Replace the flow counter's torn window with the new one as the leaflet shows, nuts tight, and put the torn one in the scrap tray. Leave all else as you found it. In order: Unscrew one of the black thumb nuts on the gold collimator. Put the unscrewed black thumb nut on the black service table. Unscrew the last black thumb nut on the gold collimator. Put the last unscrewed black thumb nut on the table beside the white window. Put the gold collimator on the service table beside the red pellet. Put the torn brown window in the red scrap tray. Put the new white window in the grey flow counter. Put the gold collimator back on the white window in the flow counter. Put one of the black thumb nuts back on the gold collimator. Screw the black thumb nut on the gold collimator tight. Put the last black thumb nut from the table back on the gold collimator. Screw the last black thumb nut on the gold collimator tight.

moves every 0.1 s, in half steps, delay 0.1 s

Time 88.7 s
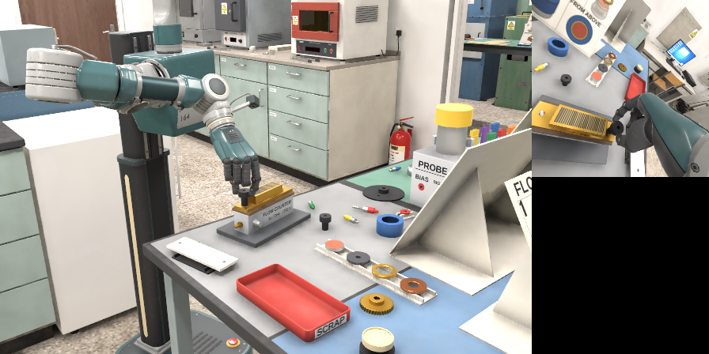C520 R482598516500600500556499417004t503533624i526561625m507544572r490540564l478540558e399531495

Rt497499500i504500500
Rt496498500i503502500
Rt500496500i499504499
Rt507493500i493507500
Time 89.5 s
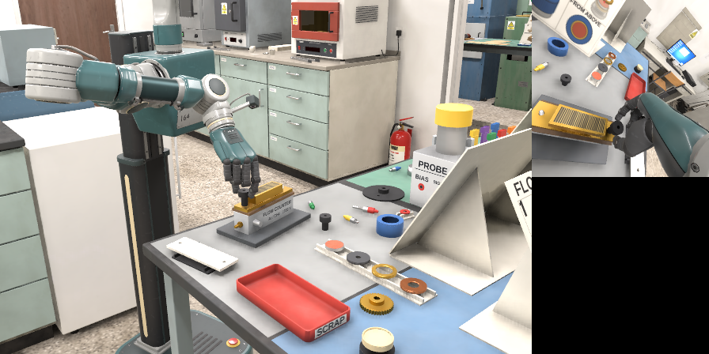C520 R482598516500600500556499417015t511525624i519568625m507544572r490540564l478540558e398531495

Rt502515497i500486497
Rt499515497i502484496
Rt498514497
Ri503485496
Rt498514496i504485495
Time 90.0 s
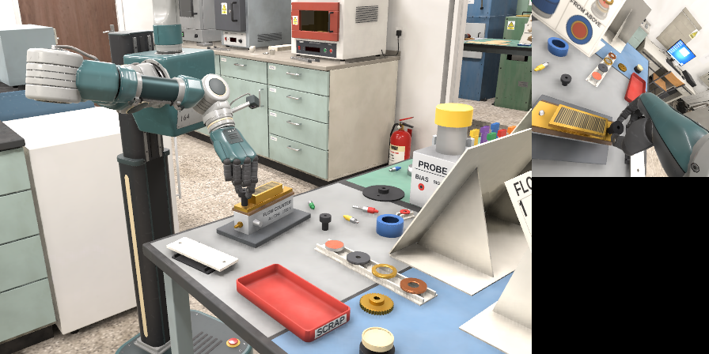C520 R482598516500600500556499417010t514529624i515565625m507544572r490540564l478540558e398531495

Rt498515496i505485495
Rt497516496i505484495
Rt498517497i504484496
Rt500518497i502483495
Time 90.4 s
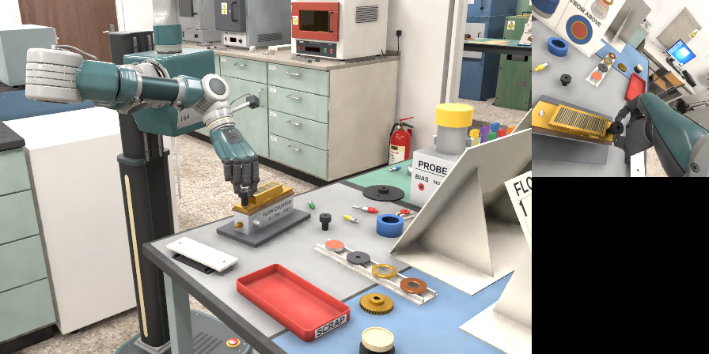C520 R482598516500600500556499417009t509530624i521564625m507544572r490540564l478540558e398531495

Rt501517497
Rt497503500i502496500
Rt497500500i502499500
Rt496498500i503501500
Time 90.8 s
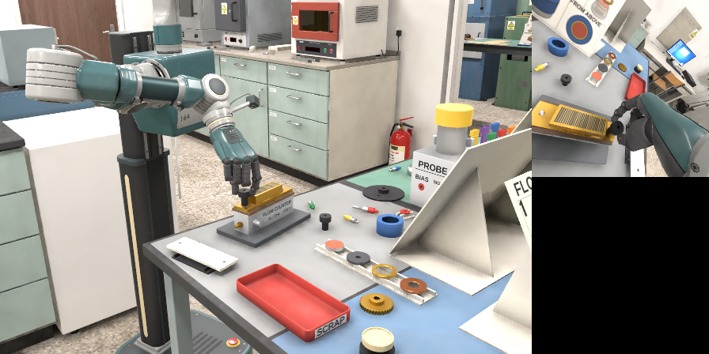C520 R482598516500600500556499417002t501534624i529560625m507544572r490540564l478540558e399531495

Rt498497500i501503499
Rt504494500i496506499
Rt511492500i490508500
Rt515493500i486506500
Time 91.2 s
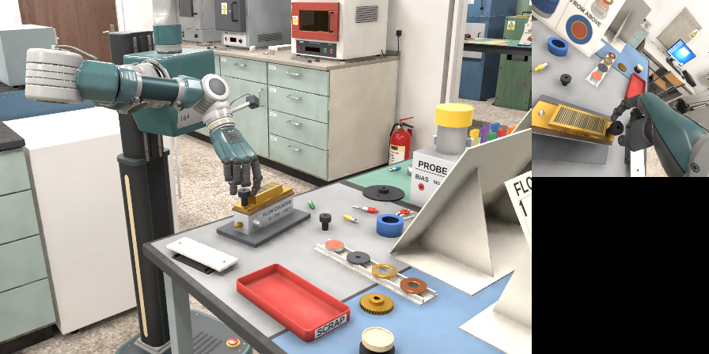C520 R482598516500600500556499417007t500531624i530563625m507544572r490540564l478540558e398531495

Rt512497500i489502500
Rt507505499i495494499
Rt503513498i500487498
Rt501516497i501485497
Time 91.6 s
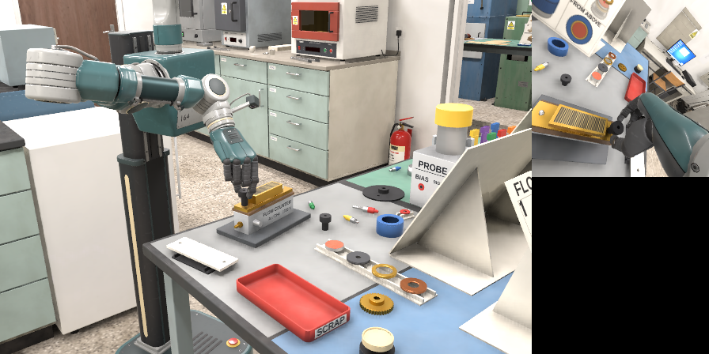C520 R482598516500600500556499417014t515526624i516567625m507544572r490540564l478540558e398531495

Rt498514497i502485497
Ri503486496
Rt498514496i504485495
Rt498515496i504485495
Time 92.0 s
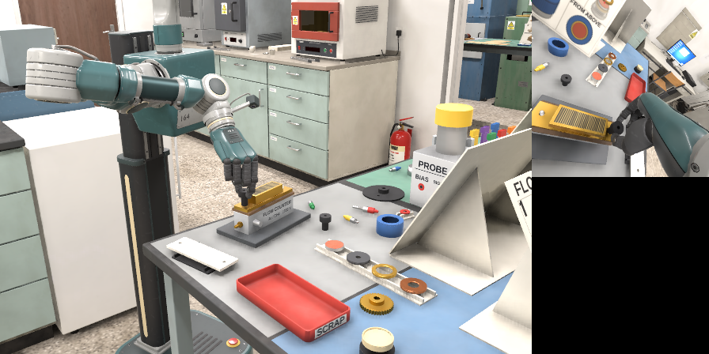C520 R482598516500600500556499417010t514529624i516565626m507544572r490540564l478540558e398531495

Rt497516496i503485495
Rt498517497i503484496
Rt499517497
Rt501517497i501484495
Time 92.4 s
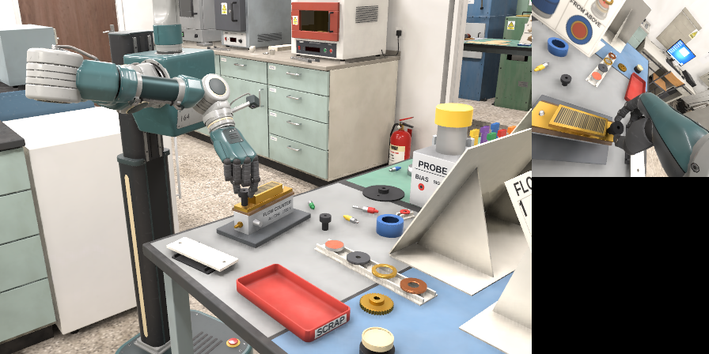C520 R482598516500600500556499417008t508530624i522563625m507544572r490540564l478540558e399531495

Rt503517497i499484495
Rt496503500i503497499
Rt495499500i503501500
Rt496498500
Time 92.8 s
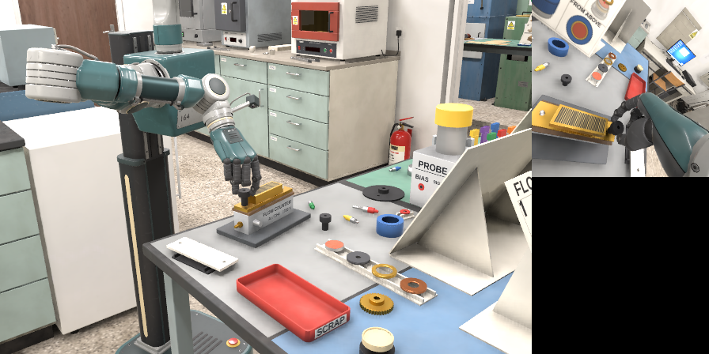C520 R482598517500600500556499417003t503534624i529559625m507544572r490540564l478540558e398531495

Rt501495500i498505500
Rt508493500i492507500
Rt514492500i487507500
Rt514495500i488504500
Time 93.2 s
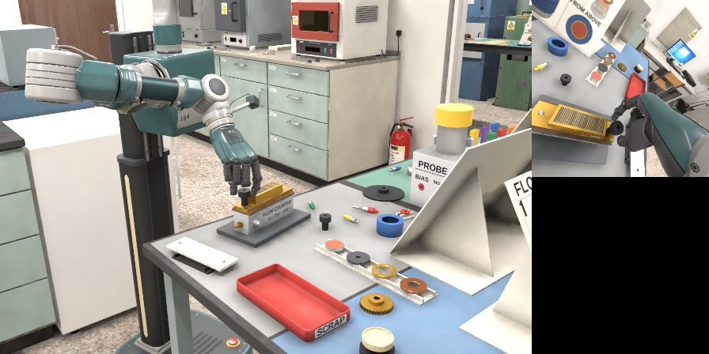C520 R482598516500600500556500417009t502529624i527564625m507544572r490540564l478540558e398531495

Rt509501499i493498499
Rt504510498i498490498
Rt502515497i501485497
Rt498514497i501485497
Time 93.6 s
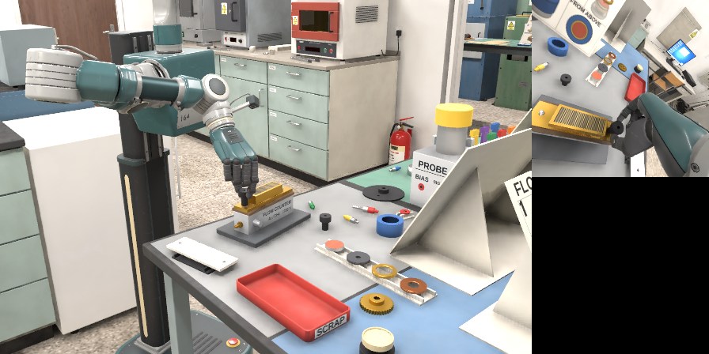C520 R482598516500600500556499417012t515527624i516566625m507544572r490540564l478540558e398531495

Ri502486496
Rt498514497i503486496
Rt498515496i505485495
Rt497516496
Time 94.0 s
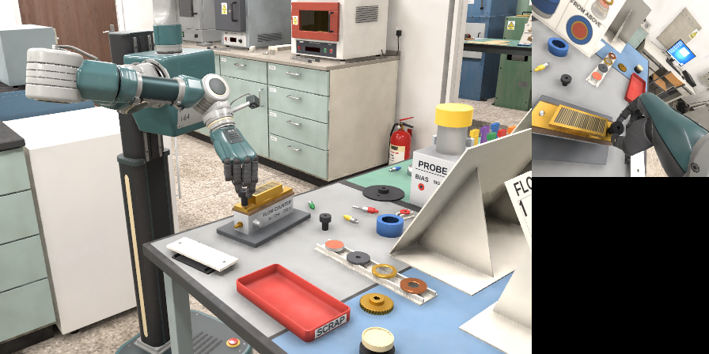C520 R482598516500600500556499417010t513529624i516564625m507544572r490540564l478540558e399531495

Ri504484495
Rt499517497
Rt500517498i501484496
Rt501517498i499484496
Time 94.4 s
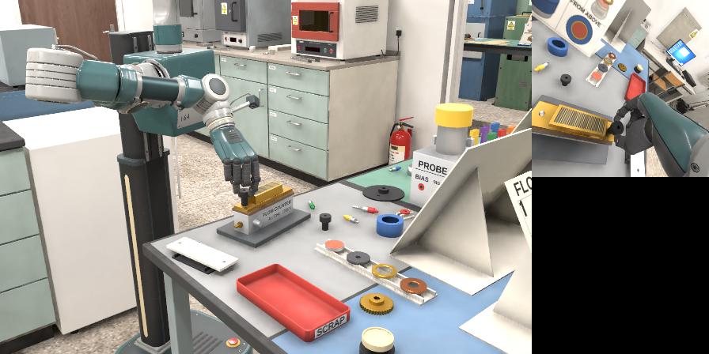C520 R482598516500600500556499417007t507531624i524562625m507544572r490540564l478540558e398531495

Rt496503500i503496500
Rt496500499i504499499
Rt496498499i504501499
Rt499497500i501503500
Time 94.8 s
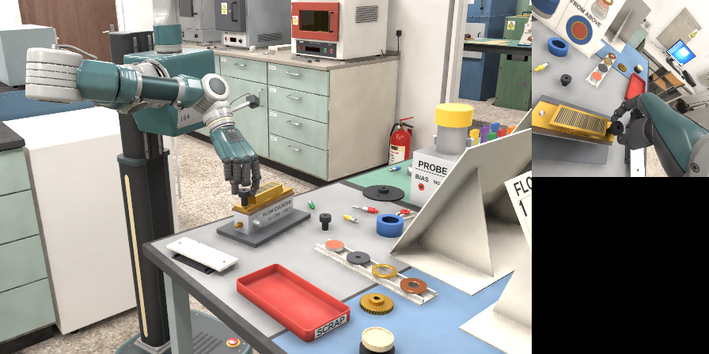C520 R482598516500600500556499417003t501533624i529560626m507544572r490540564l478540558e398531495

Rt505493500i494506500
Rt512492500i488507500
Rt515494500i486506500
Rt511499500i491501500
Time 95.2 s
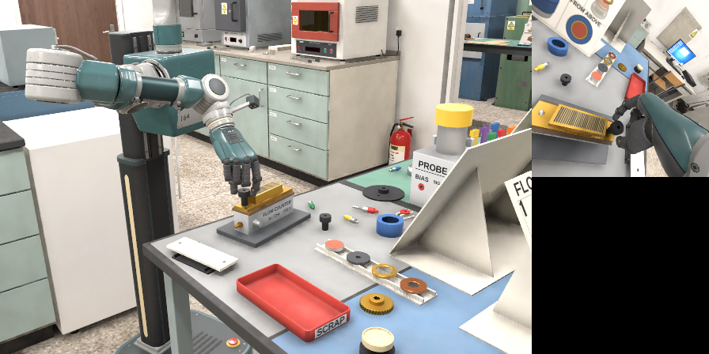C520 R482598516500600500556499417012t505528624i525566625m507544572r490540564l478540558e398531495

Rt506507499i496493499
Rt502514497i500486497
Rt501515497i501485497
Rt498514497i502485496
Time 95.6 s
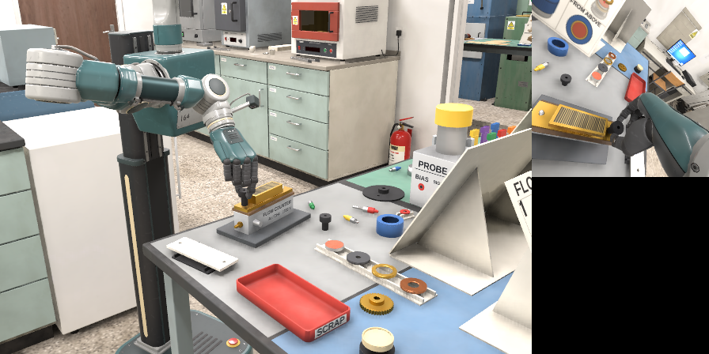C520 R482598516500600500556499417011t515528624i515565625m507544572r490540564l478540558e398531495

Ri503486496
Rt497514496i504485495
Rt497515496i505485495
Rt497516496i504485495
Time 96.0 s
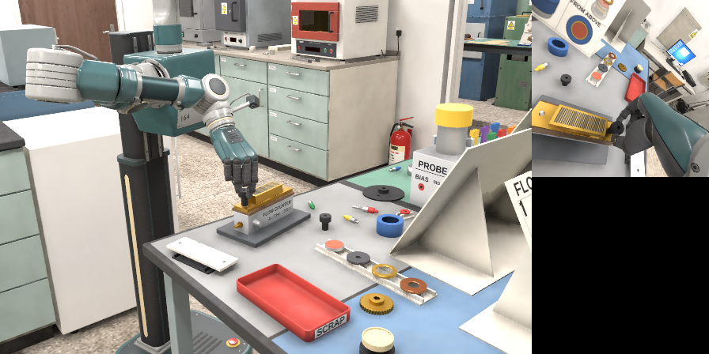C520 R482598516500600500556499417010t513529624i517564626m507544572r490540564l478540558e399531495

Rt498517497i503484496
Rt500517497i502484495
Rt501517498i500484496
Ri498485495
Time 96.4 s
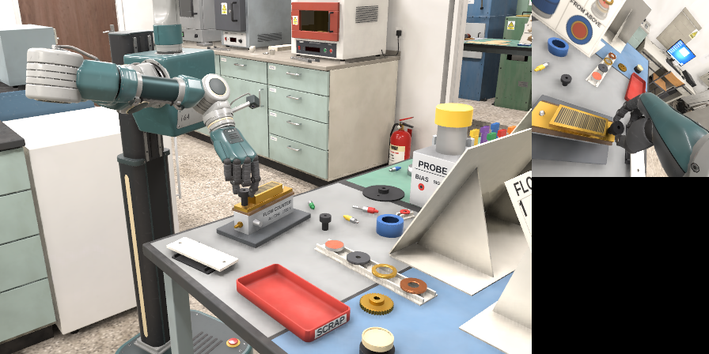C520 R482598516500600500556499417005t505532624i525562626m507544572r490540564l478540558e399531495

Rt497501500i503499500
Rt496498500i505501500
Rt497497500i503503500
Rt502494500i497505500
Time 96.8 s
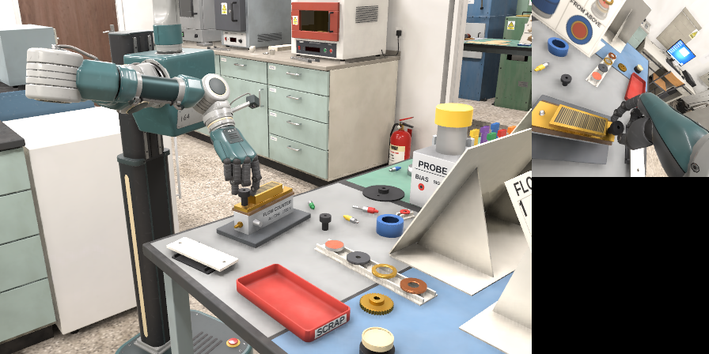C520 R482598516500600500556499417003t500534624i530560626m507544572r490540564l478540558e398531495

Rt509492500i490507500
Rt514493500i486506500
Rt513496499i488503499
Rt508503499i494496499
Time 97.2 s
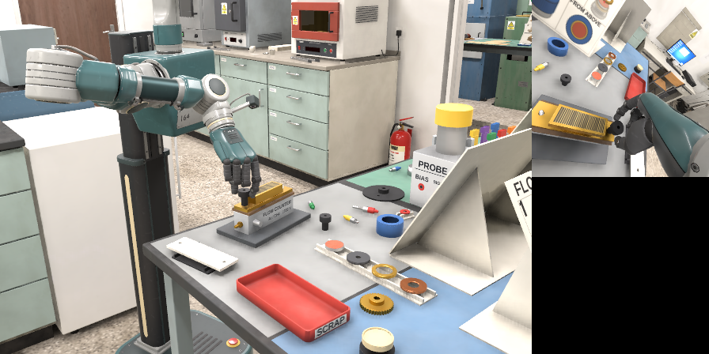C520 R482598516500600500556499417014t508526624i522567626m507544572r490540564l478540558e398531495

Rt504511498i499489498
Rt502515497i501485497
Rt498514497i502485496
Rt498514497
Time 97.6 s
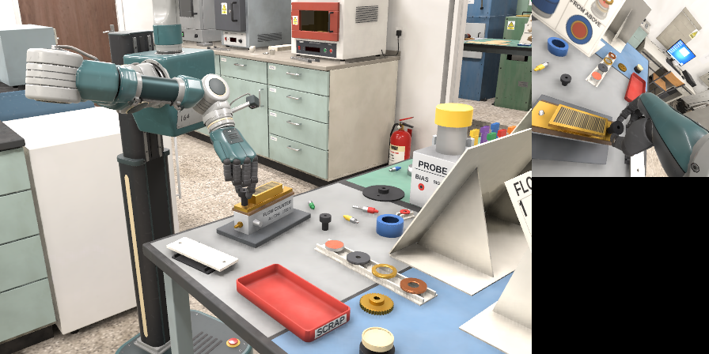C520 R482598516500600500556499417011t515528624i515565625m507544572r490540564l478540558e398531495

Rt498514497i504485496
Rt498515497
Rt498516496i505484495
Rt498517496
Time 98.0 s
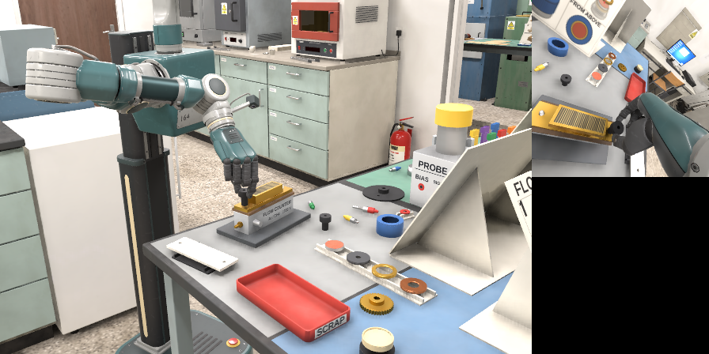C520 R482598516500600500556499417010t511529624i518565626m507544572r490540564l478540558e398531495

Ri503484495
Rt501517497i500484495
Rt503516498i499484496
Rt497502501i502497500
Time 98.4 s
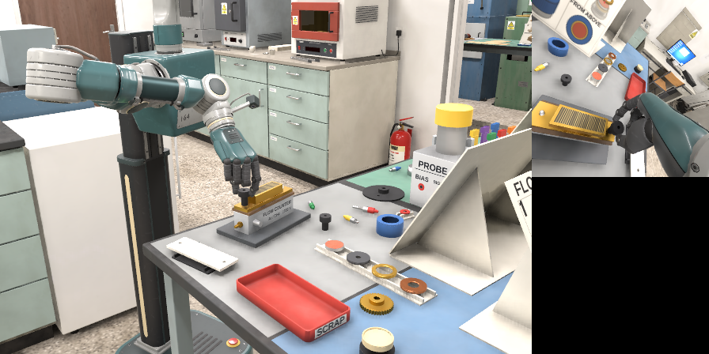C520 R482598516500600500556499417004t504533623i526561625m507544572r490540564l478540558e399531495

Rt496499500i504500500
Rt496498500i503502500
Rt500496500i500504500
Rt507493500i494507500
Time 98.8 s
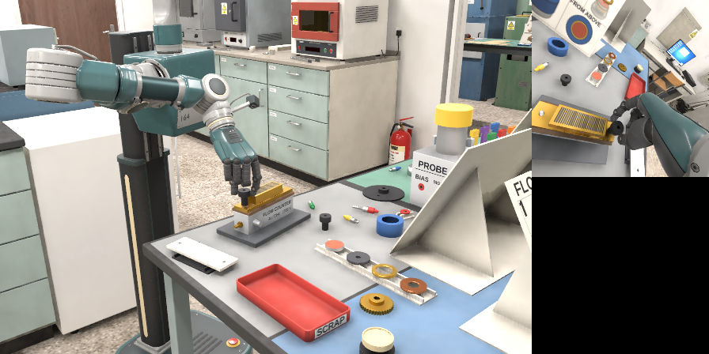C520 R482598516500600500556499417004t499533624i531560626m507544572r490540564l478540558e398531495

Rt514492500i488507500
Rt514494500i486505500
Rt510500499i491499499
Rt505508498i497491498
